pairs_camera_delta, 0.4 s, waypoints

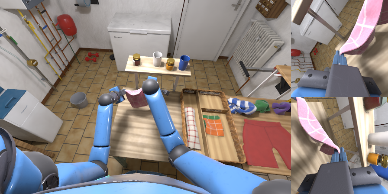R 35 -75 780, 6 -14 99, 21 -97 -15, 6. L -148 -37 851, 22 -25 94, 41 90 15, 2. Base. Head 6 54. Camera 918, 0 -58 -81

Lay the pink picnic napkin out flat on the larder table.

R: position x=+3 y=+15 z=+20 rotation rx=-2.9 ry=-6.8 rz=-3.7 | L: position x=-13 y=-10 z=-5 rotation rx=-4.7 ry=-3.4 rz=+13.1 grip=+2 | base forward=+0 left=+1 turn_left=+0.0
